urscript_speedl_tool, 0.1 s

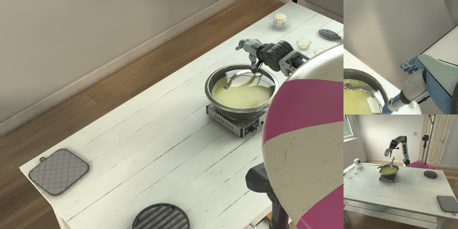R 175 1161 1509, -16 88 44, -48 -46 74, 81, tips 12 -8 104, 18 88 105, 3 87 106, -11 88 103, -23 85 87. Camera 1486, -6 69 73, 100 8 0

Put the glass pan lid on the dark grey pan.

speedl(in_tool([-0.005, 0.032, -0.147, 0.00, 0.00, 0.00]), a=5)
rq_move(0)
set_thumb([0.000, 0.000, 0.000])
set_index([0.000, 0.000, 0.000])
set_middle([0.000, 0.000, 0.000])
set_ring([0.000, 0.000, 0.000])
set_little([0.000, 0.000, 0.000])
